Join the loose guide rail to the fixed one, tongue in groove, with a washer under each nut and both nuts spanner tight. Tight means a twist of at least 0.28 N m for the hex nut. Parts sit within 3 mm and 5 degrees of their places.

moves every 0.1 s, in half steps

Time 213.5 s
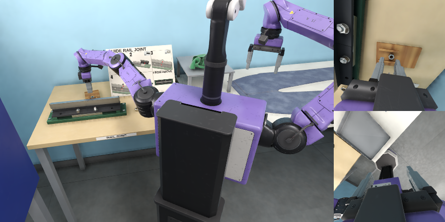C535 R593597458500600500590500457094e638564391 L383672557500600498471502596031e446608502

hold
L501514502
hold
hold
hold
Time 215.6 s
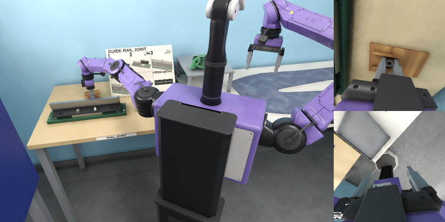C535 R593597458500600500590500457094e638564391 L385684559500600499468501595021e445615503

hold
L500496500
L500492500
L498482501
L498474501
L499466498
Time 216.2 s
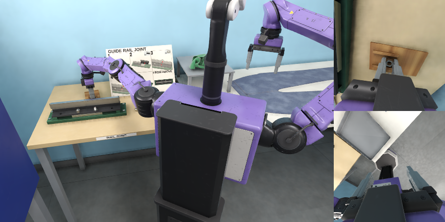C535 R593597458500600500590500457094e638564391 L384682559500600499468501595021e444614502

L499464498
L501470497
hold
L500494500
hold
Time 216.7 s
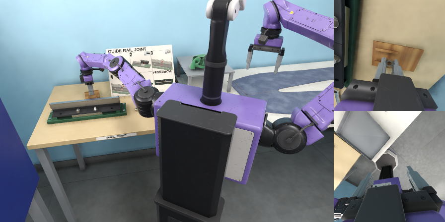C535 R593597458500600500590500457094e638564391 L384676559500600499468501595021e445611502

hold
hold
L507472487500510500500e528476511
L511440474500524500500
L520404461500538500500
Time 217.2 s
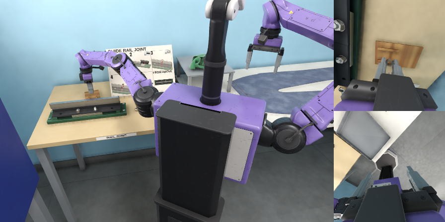C535 R593597458500600500590500457094e638564391 L385671557500600499476501597021e448607503

L523386448500550500500
L526388428500564500500e573404494
L529404411498578501500
L533434398497588499500
L535460392497594499500
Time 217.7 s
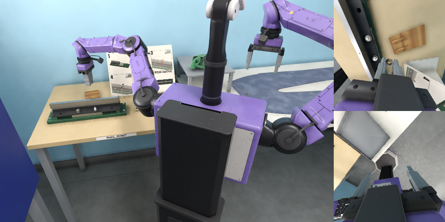C535 R593597458500600500590500457094e638564391 L391651540499600500528500596021e464587503

L536484390497598499500e569452485
L535496388497600499500e565464487
L539504391497600499500e562474489
L540516397497596499500
L534550417497578499500
